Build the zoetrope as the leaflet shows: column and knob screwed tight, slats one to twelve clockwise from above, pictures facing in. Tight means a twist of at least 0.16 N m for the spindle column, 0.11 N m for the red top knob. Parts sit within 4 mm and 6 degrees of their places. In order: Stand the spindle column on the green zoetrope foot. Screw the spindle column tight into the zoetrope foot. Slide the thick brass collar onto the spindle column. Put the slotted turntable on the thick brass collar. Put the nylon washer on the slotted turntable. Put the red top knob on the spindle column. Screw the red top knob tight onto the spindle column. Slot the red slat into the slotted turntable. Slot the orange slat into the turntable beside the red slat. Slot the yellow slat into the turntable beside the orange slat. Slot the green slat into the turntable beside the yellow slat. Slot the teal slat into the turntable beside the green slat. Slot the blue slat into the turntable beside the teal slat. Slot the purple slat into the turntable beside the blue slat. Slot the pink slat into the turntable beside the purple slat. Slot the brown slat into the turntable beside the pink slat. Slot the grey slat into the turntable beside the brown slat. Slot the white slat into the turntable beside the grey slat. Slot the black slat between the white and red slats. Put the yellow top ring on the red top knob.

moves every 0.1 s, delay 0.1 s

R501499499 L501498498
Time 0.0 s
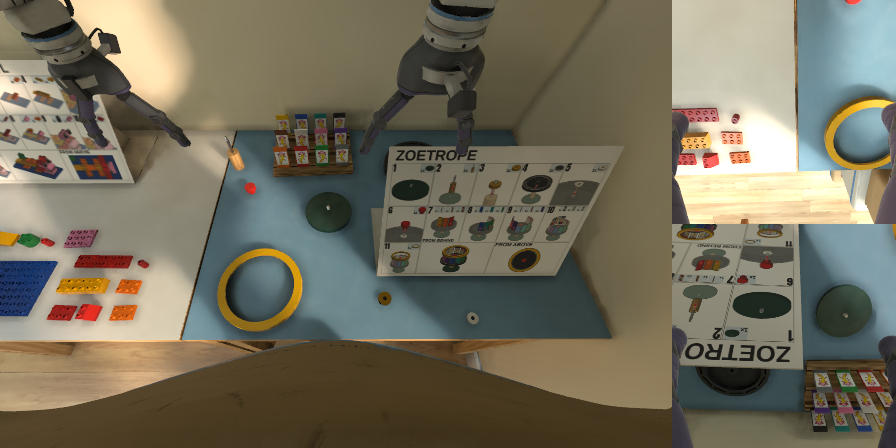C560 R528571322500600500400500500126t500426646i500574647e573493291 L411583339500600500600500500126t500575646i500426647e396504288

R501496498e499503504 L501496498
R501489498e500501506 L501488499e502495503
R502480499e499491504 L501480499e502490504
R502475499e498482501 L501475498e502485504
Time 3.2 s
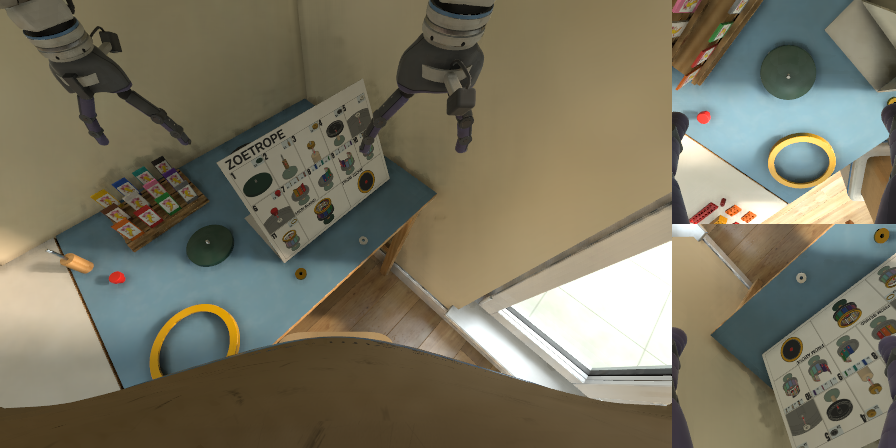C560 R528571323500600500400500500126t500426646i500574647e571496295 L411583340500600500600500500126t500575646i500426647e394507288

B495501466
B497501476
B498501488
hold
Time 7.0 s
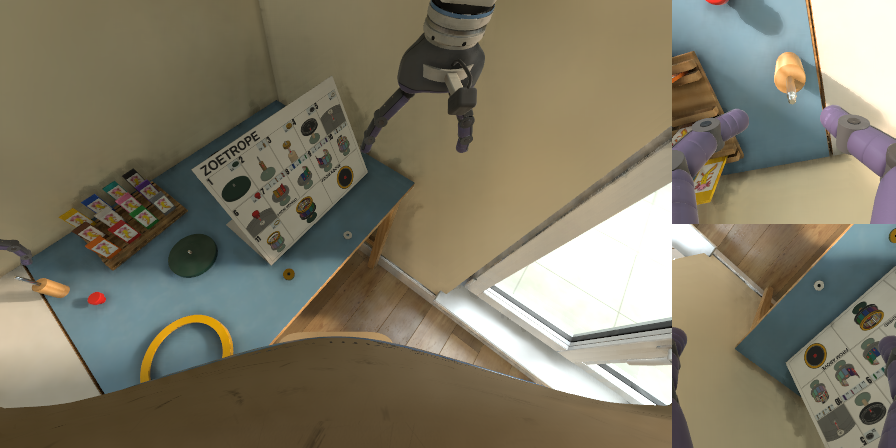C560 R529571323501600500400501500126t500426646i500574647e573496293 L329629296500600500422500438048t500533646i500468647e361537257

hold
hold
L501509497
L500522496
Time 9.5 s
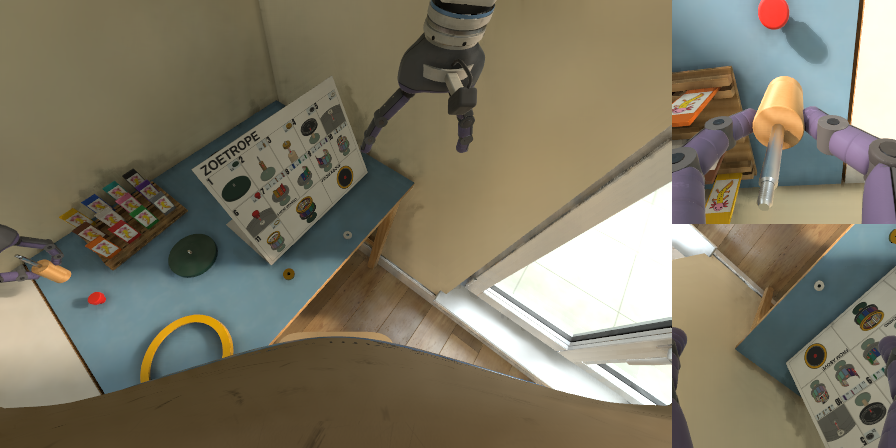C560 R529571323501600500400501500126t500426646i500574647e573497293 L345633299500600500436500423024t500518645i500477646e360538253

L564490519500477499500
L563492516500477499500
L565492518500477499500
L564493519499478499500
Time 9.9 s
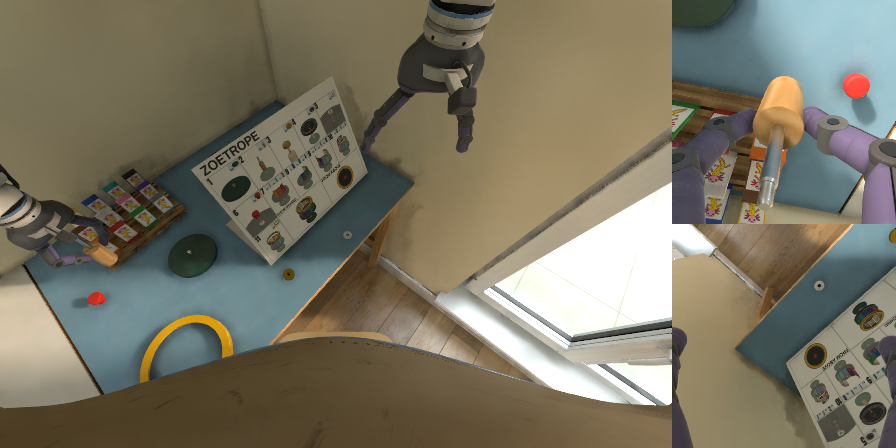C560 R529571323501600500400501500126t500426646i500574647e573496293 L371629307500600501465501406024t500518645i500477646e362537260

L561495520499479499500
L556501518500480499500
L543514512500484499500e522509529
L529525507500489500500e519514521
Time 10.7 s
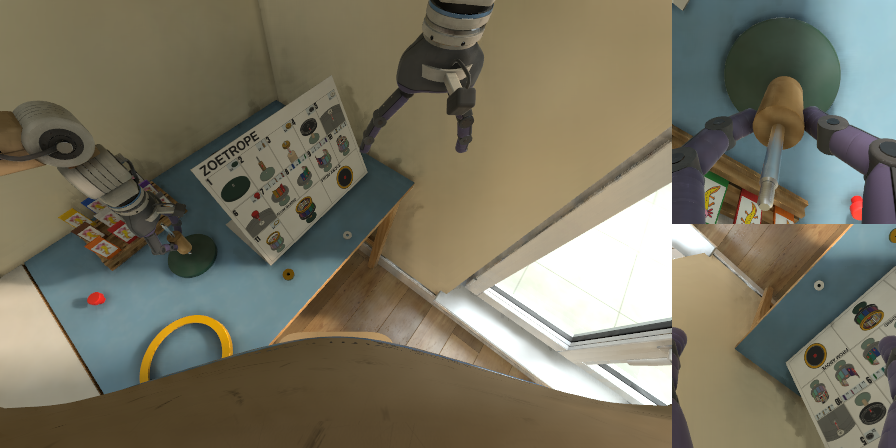C560 R528571323501600500400501500126t500426646i500574647e573496293 L404640317500600500505500400024t500518645i500477646e376544280

L500498499500500500500
hold
hold
hold
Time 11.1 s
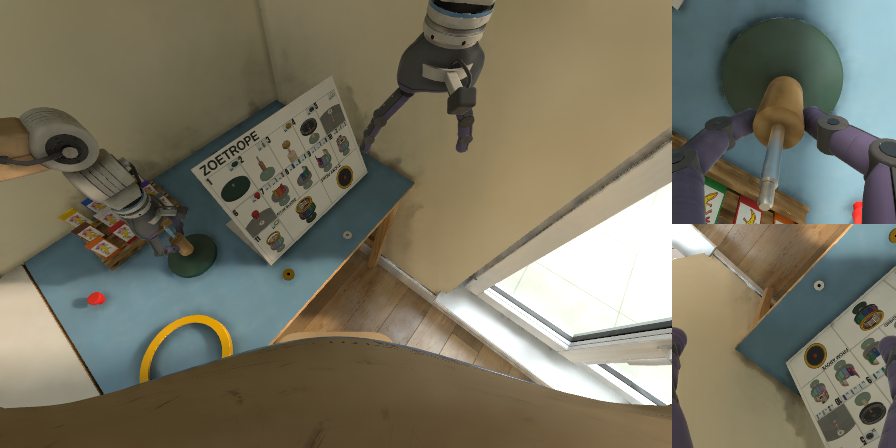C560 R528571323500600500400500500126t500426646i500574647e573496293 L404641318500600500505500400024t500518645i500477646e376545280

hold
hold
L500498499
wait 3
L501499498
L500500498
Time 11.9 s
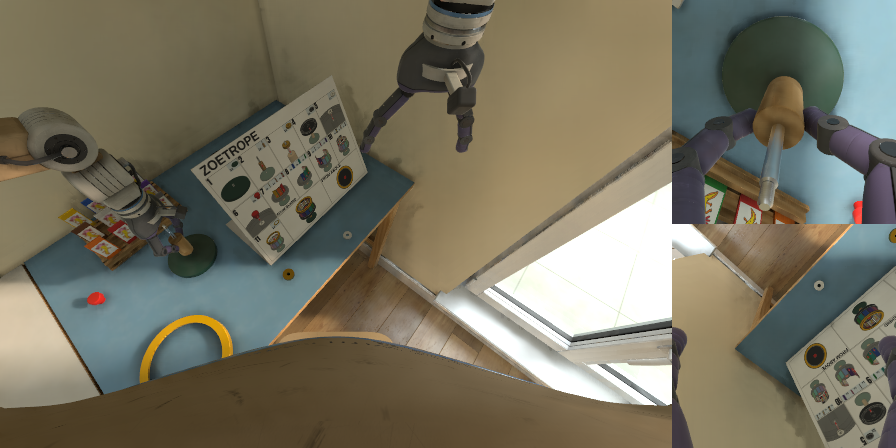C560 R528571323501600500400501500126t500426646i500574647e573496293 L403641318501600500505500400024t500518645i500477646e376545280

L499501498
L500502498
L501503498
L501503499
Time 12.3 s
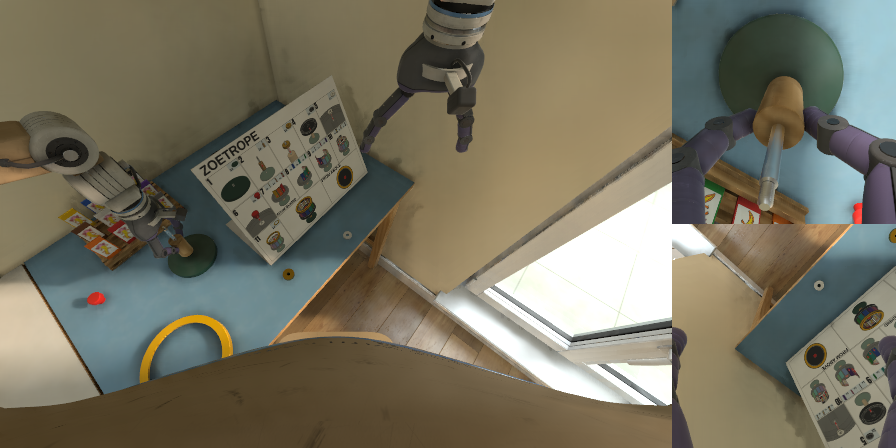C560 R528571323501600500400501500126t500426646i500574647e573496293 L403642317501600500505500400024t500518645i500477646e376545280

L501503499
L501503499
L501498499t500469483
hold
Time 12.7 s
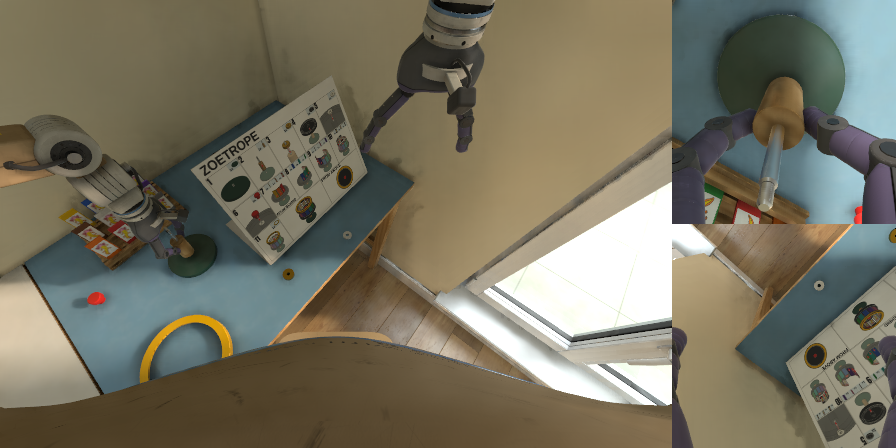C560 R528571323500600500400500500126t500426646i500574647e573496293 L403643317500600500505500400024t500518645i500477646e376546280

hold
hold
hold
hold
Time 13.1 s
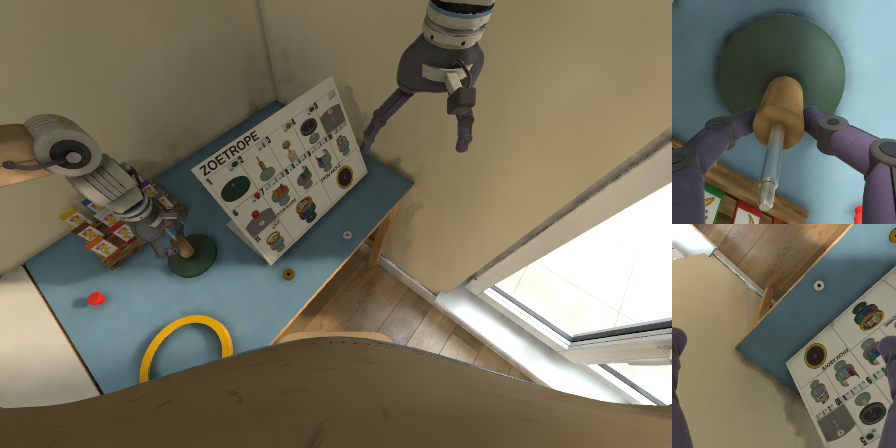C560 R528571323501600500400501500126t500426646i500574647e573496293 L403643317501600500505500400024t500518645i500477646e376546280

L501494498
L501490498
L501491499
hold
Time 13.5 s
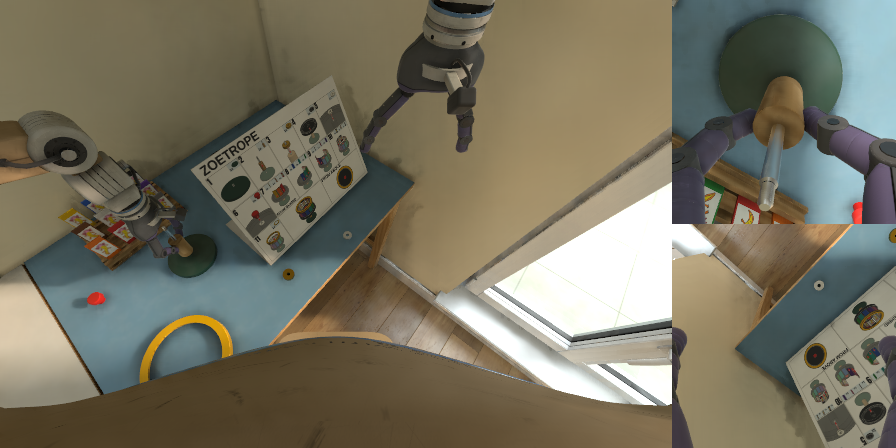C560 R528571323501600500400501500126t500426646i500574647e573496293 L403641317501600500505500400024t500518645i500477646e375545280

hold
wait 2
L501500499
L501501499
L500503499
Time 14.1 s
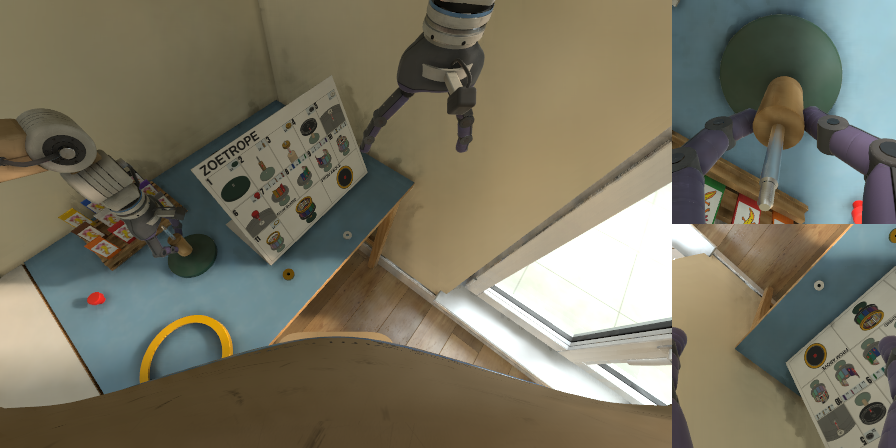C560 R528571323501600500400501500126t500426646i500574647e573496293 L403641317501600500505500400024t500518645i500477646e375545280

L501503499
L501504499
L501503499
L501503499
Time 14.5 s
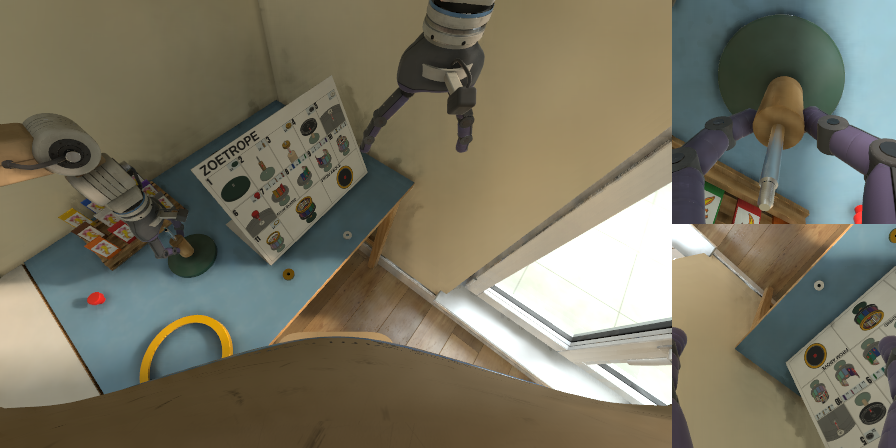C560 R528571323501600500400501500126t500426646i500574647e573496293 L403643317501600500505500400024t500518645i500477646e376546280

L501498499
hold
hold
hold
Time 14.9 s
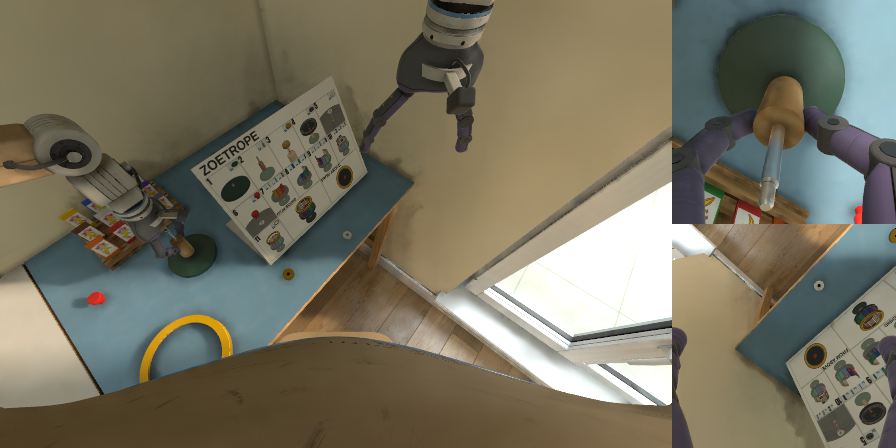C560 R528571323501600500400501500126t500426646i500574647e572496293 L403643317501600500505500400024t500518645i500478646e376546280

hold
hold
L501493499
L500489499
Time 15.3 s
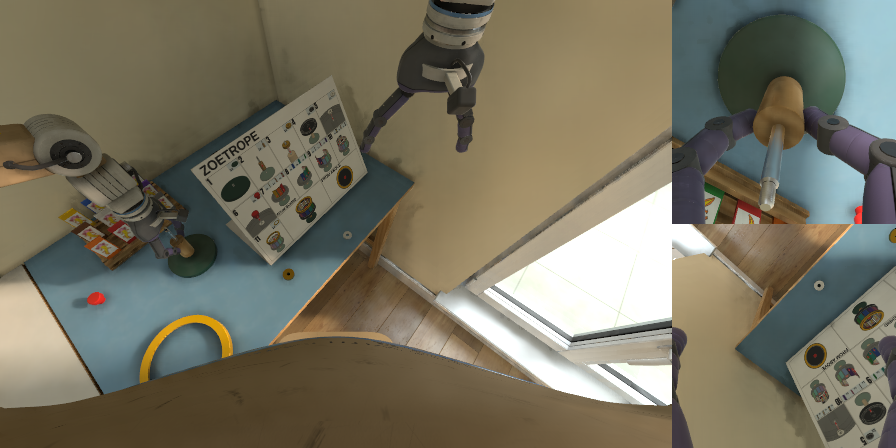C560 R528571323501600500400501500126t500426646i500574647e573496293 L403643317501600500505500400024t500518645i500477646e376546280

L500491499
hold
hold
L502498499
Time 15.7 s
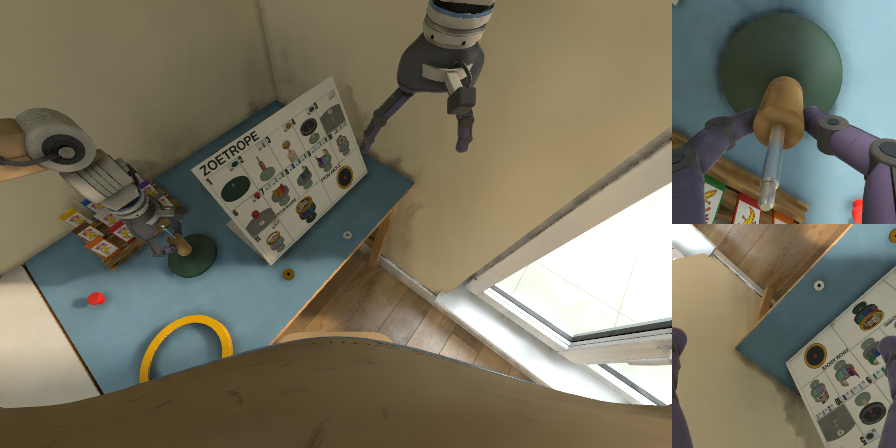C560 R528571323501600500400501500126t500426646i500574647e573496293 L403641317500600500505500400024t500518645i500478646e375545280

hold
L501499499
L501501499
L502502499
L502503499
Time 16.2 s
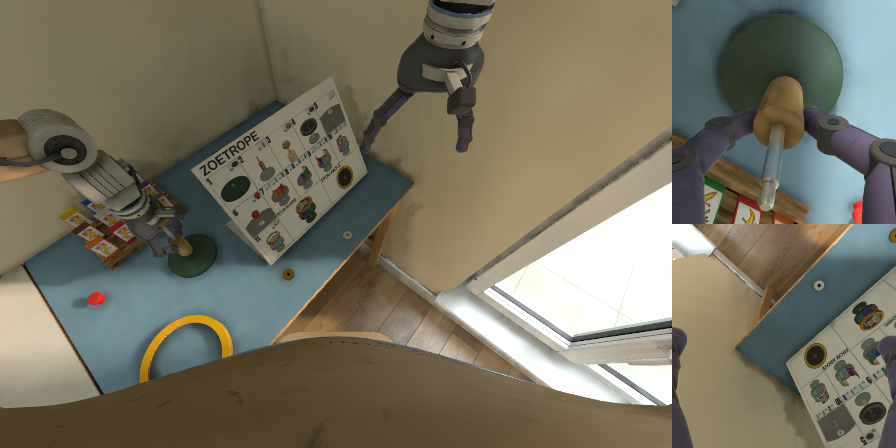C560 R528571323501600500400501500126t500426646i500574647e573496293 L403642317501600500505500400024t500518645i500478646e376545280

L501503499
L500503499
L501503499
L501503499
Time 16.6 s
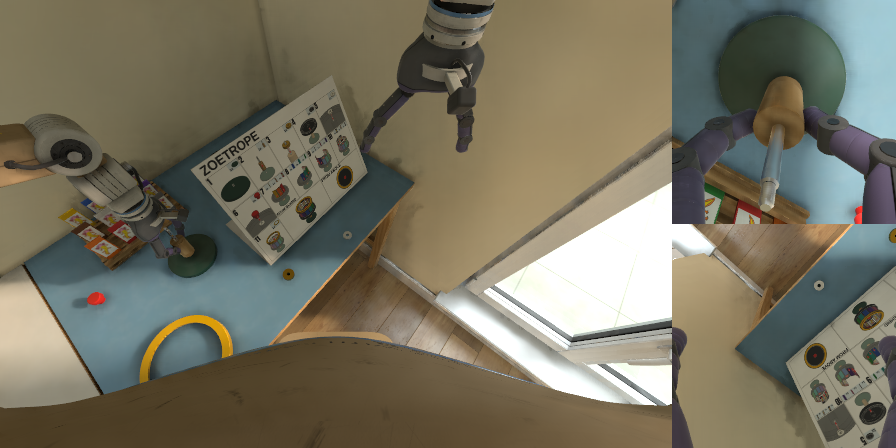C560 R528571323501600500400501500126t500426646i500574647e573496293 L403643317501600500505500400024t500518645i500478646e376546280

L500498499
hold
hold
hold
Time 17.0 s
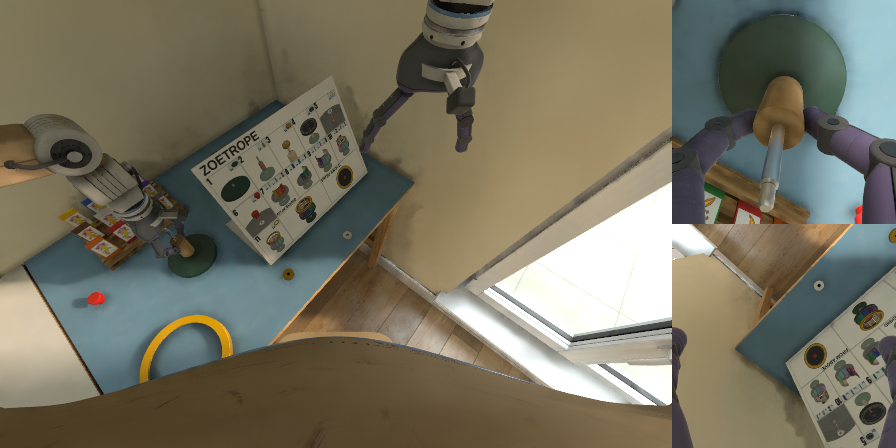C560 R528571323501600500400501500126t500426646i500574647e573496293 L403643318501600500505500400024t500518645i500478646e376547280

hold
hold
L501494499t500469484i500549468
L501491499
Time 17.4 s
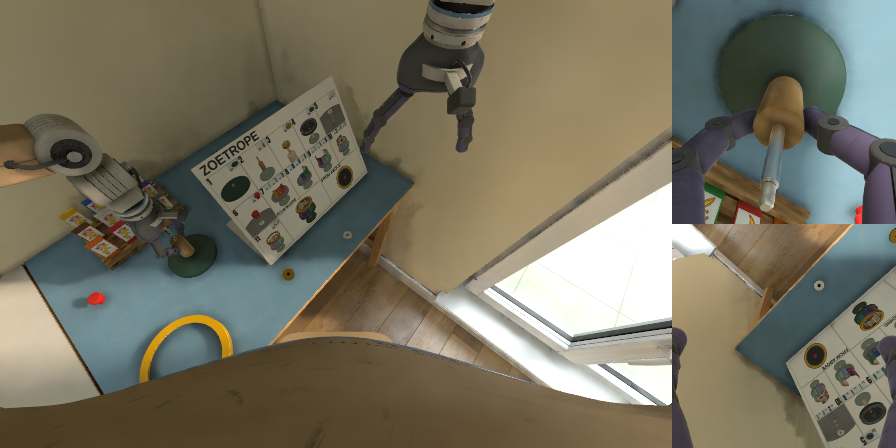C560 R528571323501600500400501500126t500426646i500574647e573496293 L403643317500600500505500400024t500518645i500478646e376547280

hold
L502496498
hold
L501498499
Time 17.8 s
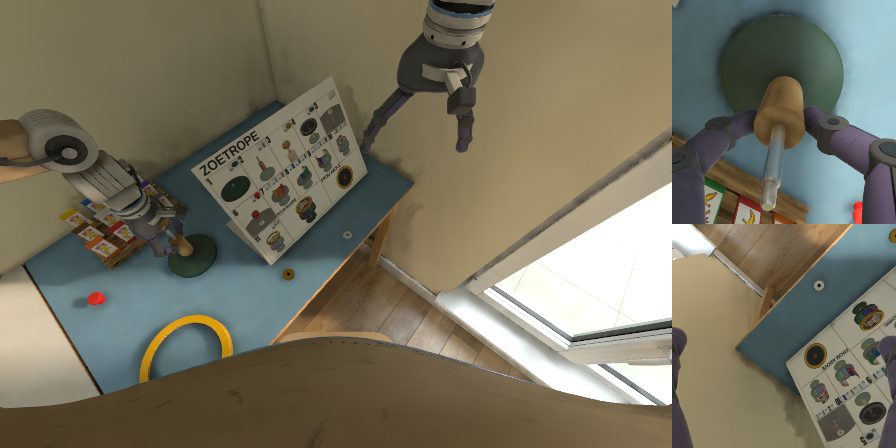C560 R528571323501600500400501500126t500426646i500574647e573496293 L403641317501600500505500400024t500519645i500478646e376546280

hold
L501499499
L501500499
L501502498
L501503498
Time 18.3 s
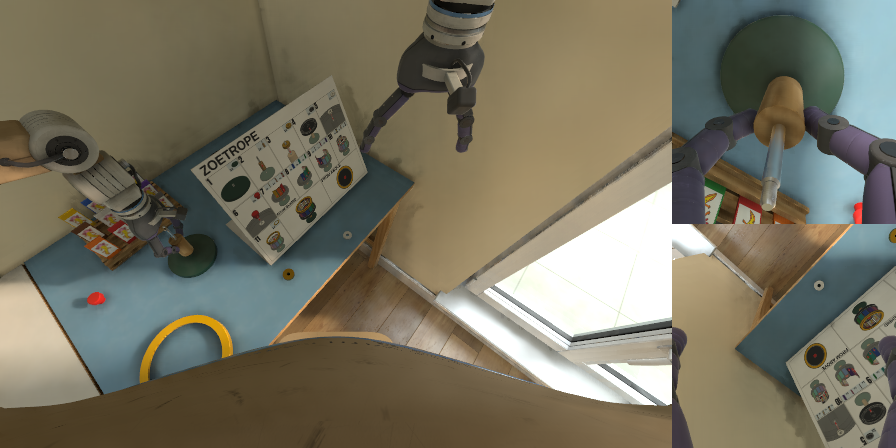C560 R528571323501600500400501500126t500426646i500574647e573496293 L403642317501600500505500400024t500519645i500478646e376546280

L501503499
L501503499501500500500
L501503499
L501498499500500500500
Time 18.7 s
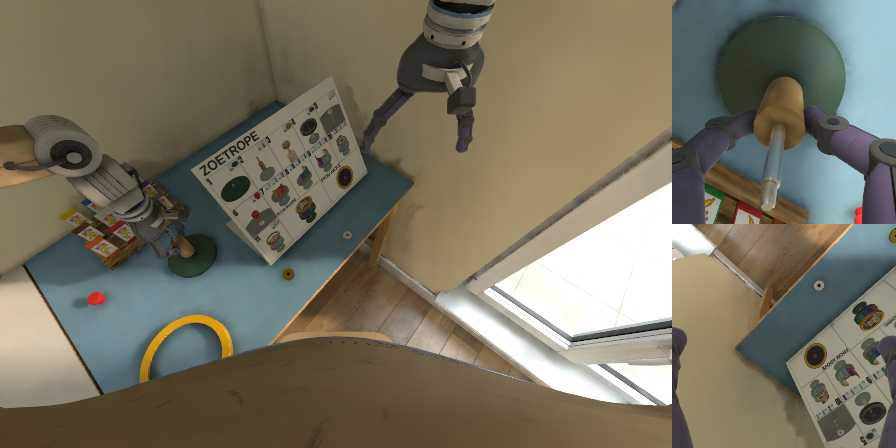C560 R528571323500600500400500500126t500426646i500574647e573496293 L403644317501600501505501400024t500519645i500478646e376547280

hold
hold
hold
hold
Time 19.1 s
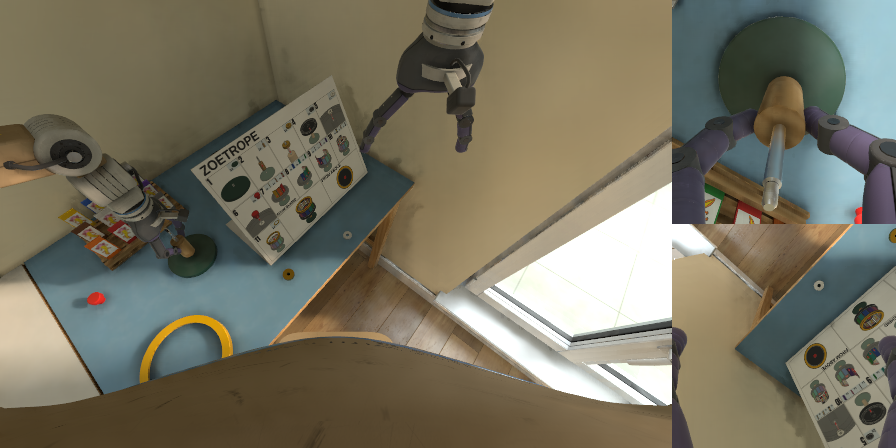C560 R528571323501600500400501500126t500426646i500574647e573496293 L403643317501600500505500400024t500519645i500478646e376547280

hold
L499495498503500499500
L499491497506500499500
L500492497505500499500
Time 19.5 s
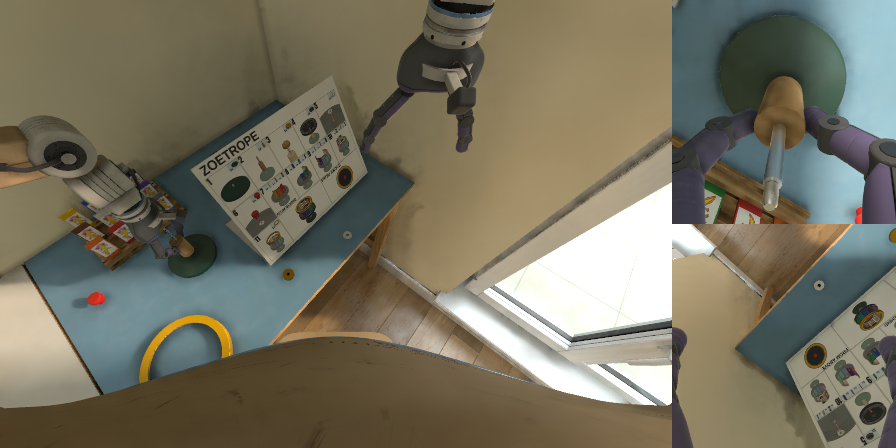C560 R528571323500600500400500500126t500426646i500574647e573496293 L403642317501600503505503400024t500519645i500478646e375546278

hold
hold
hold
L501499500
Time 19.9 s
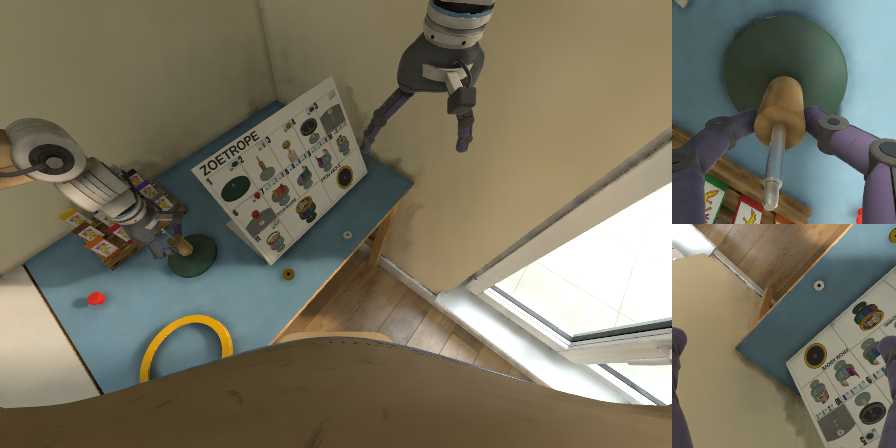C560 R528571323501600500400501500126t500426646i500574647e573496293 L403641317502600506505506400024t500519645i500478646e373546276

L501499500
L501500500499500500500
L501502500
L501503499
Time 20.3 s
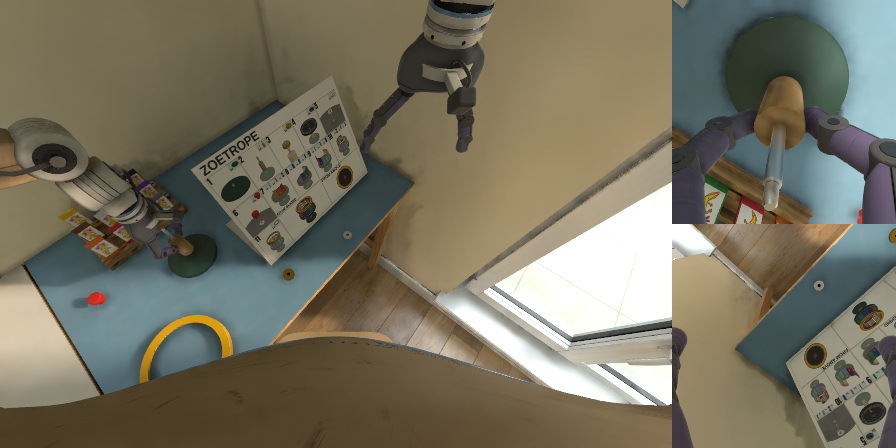C560 R528571323501600500400501500126t500426646i500574647e573496293 L403642317502600505505505400024t500519645i500478646e373546277

L501503499
L501503499
L501503499
L500503499
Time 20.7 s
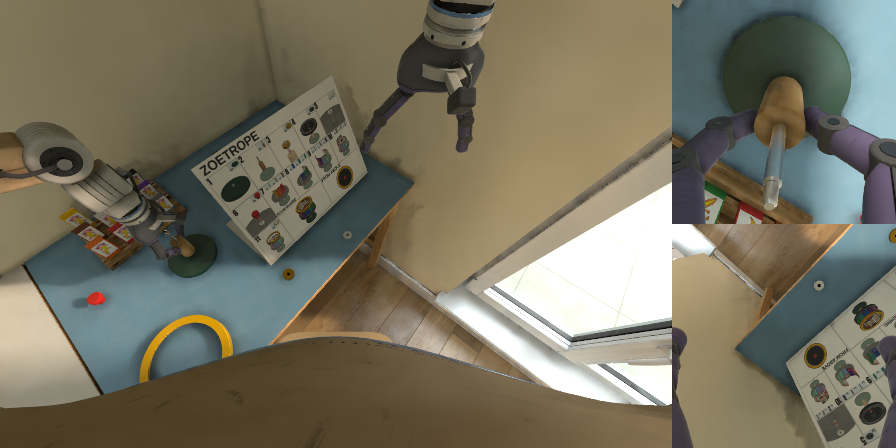C560 R528571323501600500400501500126t500426646i500574647e573496293 L403644317502600505505505400024t500519645i500478646e374547277

hold
L501498499
hold
hold
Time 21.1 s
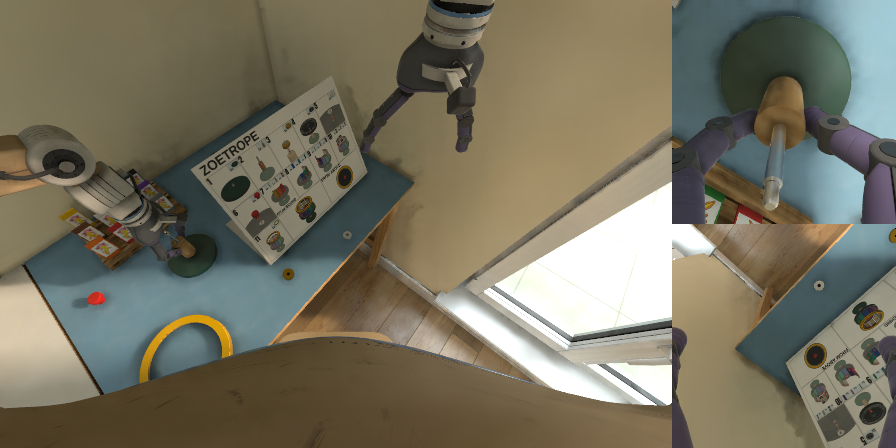C560 R528571323500600500400500500126t500426646i500574647e572496293 L403645317502600505505505400024t500519646i500478646e374548277

hold
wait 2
L500498500501523500500
L500498500501545500500
L500498501500555500500
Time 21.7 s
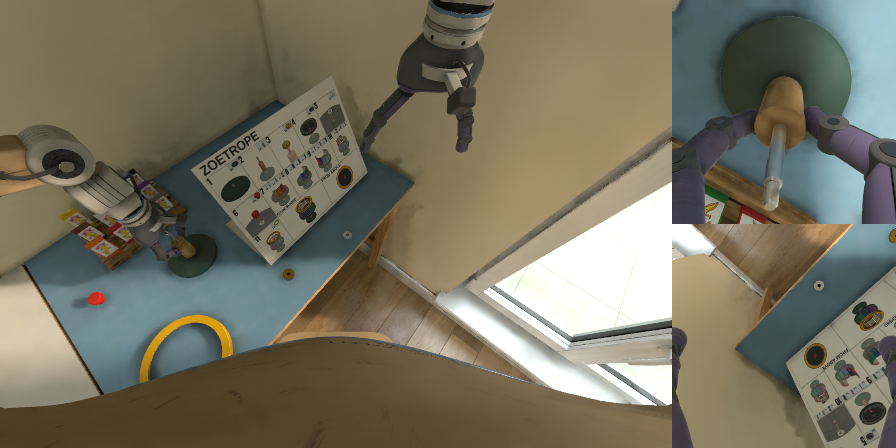C560 R528571323501600500400501500126t500426646i500574647e573496293 L403645317503600505494505400024t500519646i500478646e374547277

L500499501500555500500
L500499501501555500500e506493509
L500498501501556500500
L501498501500556501500
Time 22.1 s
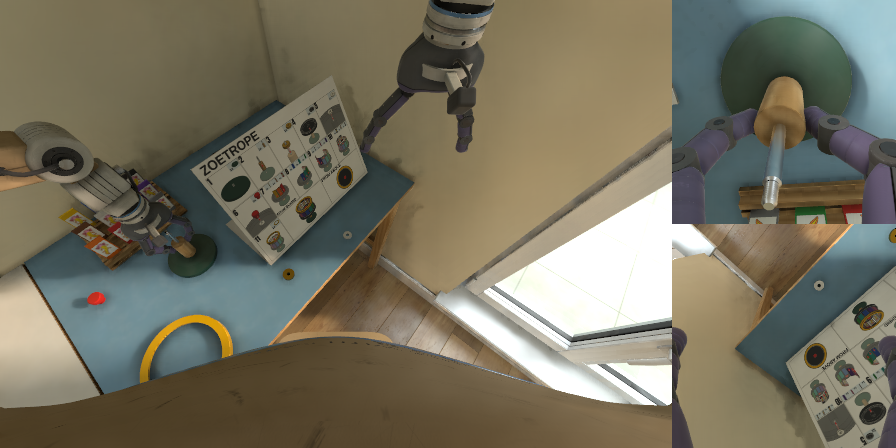C560 R528571323501600500400501500126t500426646i500574647e573496293 L403645318506600502424505435024t500519646i500478646e374545279

L501499501500556501500
L501499501501555500500
L502499501501555500500e510492511
L502499501500556500500
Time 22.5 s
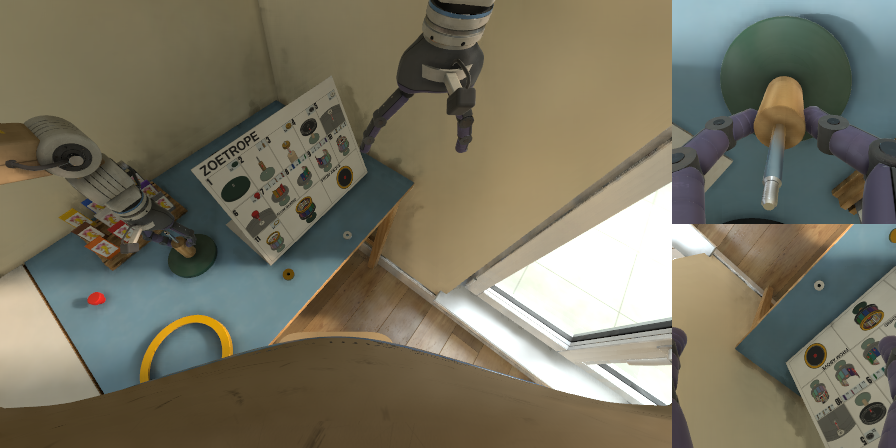C560 R528571323501600500400501500126t500426646i500574647e573496293 L403645318505600497401505509024t500519646i500478646e377543282

L502499501500555501500
L502499500500554500500
L503499500500555500500e508499506
L503499500501556500500
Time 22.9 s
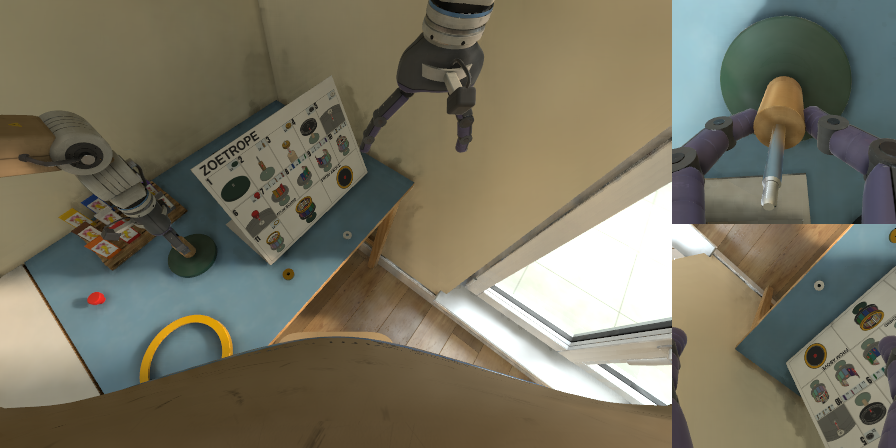C560 R528571323501600500400501500126t500426646i500574647e572496293 L403645319502600494437505578024t500519645i500478646e381539286

L503499500501554500500e505501504
L502499500500555500500e504503503
L502499499500555500500
L502499499501555500500e501502501
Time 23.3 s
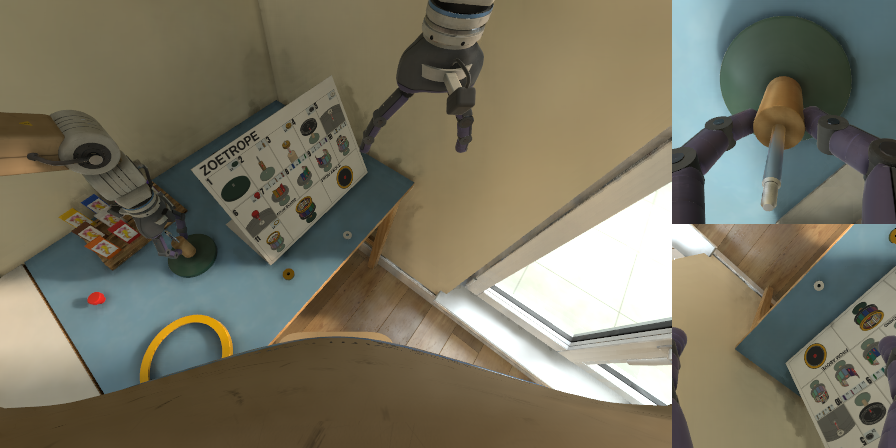C560 R528571323501600500400501500126t500426646i500574647e572496293 L404645319497600495513505599024t500519645i500478646e383539288

L502499499501554500500e498506498
L501499499501556500500
L500499499501556500500e497504498
L500499499500554501500
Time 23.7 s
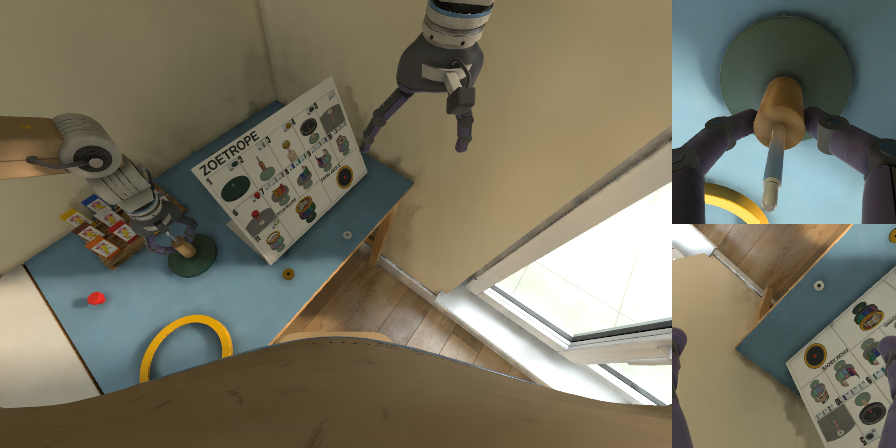C560 R528571323501600500400501500126t500426646i500574647e572496293 L404645318495600499581505559024t500519646i500478646e382540287

L499499500500555500500t500476489i500539479
L499499500500555500500t500491497i500515495e496498496
L499499501501552500500t500501500i500499500
L499499501501533500500t500502500i500497500
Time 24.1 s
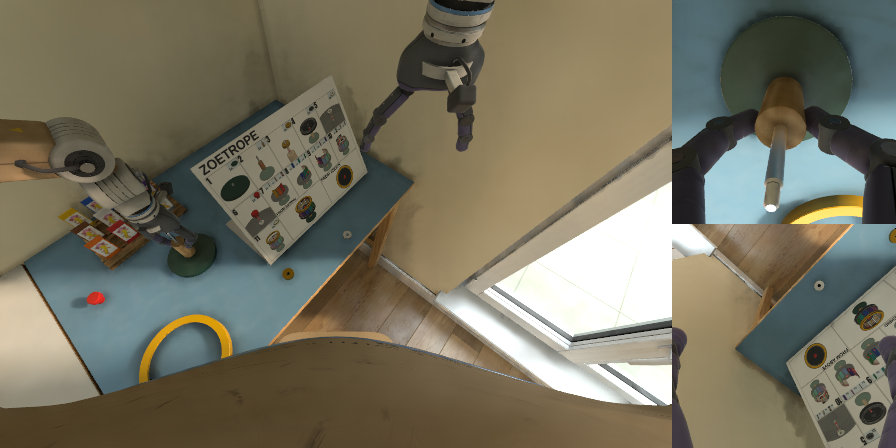C560 R528571323500600500400500500126t500426646i500574647e572496293 L403645318495600503599505484025t500520646i500478646e380539285

L500499501501512500500t500503500i500495500
L500499499t500508499i500491500
Lt500509499i500495500
hold
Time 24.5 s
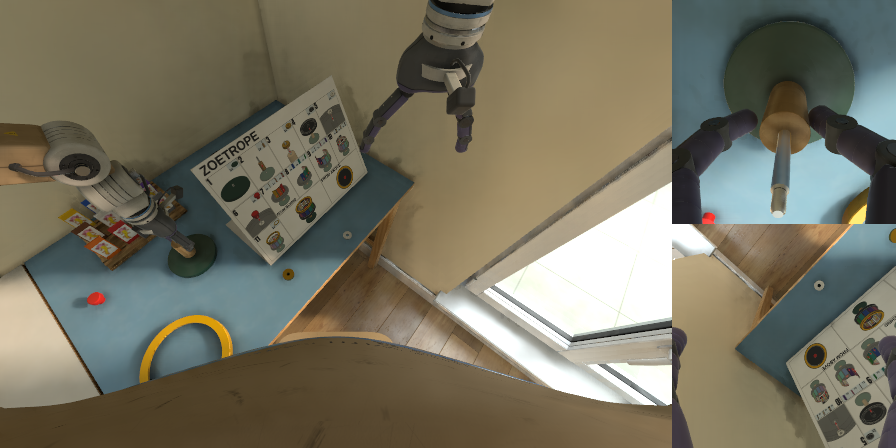C560 R528571323501600500400501500126t500426646i500574647e572496293 L403645318497600505589505455036t500526646i500473646e379539284

Lt500501500
L501498498t500499501
hold
L501498498
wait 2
